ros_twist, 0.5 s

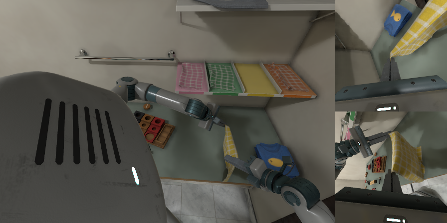R 496 -114 206, 31 78 -55, 8 -60 -80, 2. L 685 -16 191, 59 -42 -69, -78 -6 -62, 2. Base. Camera 83 -110 834, 56 44 -71, 59 -80 -3

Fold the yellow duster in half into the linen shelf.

right_twist: {linear: {x: -0.032, y: 0.077, z: -0.069}, angular: {x: -0.05, y: -0.02, z: 0.02}}
right_gripper: {position: 0.003}
left_twist: {linear: {x: -0.031, y: 0.079, z: -0.064}, angular: {x: 0.01, y: 0.00, z: -0.06}}
left_gripper: {position: 0.000}
cmd_vel: {linear: {x: 0.000, y: 0.000}, angular: {z: 0.000}}
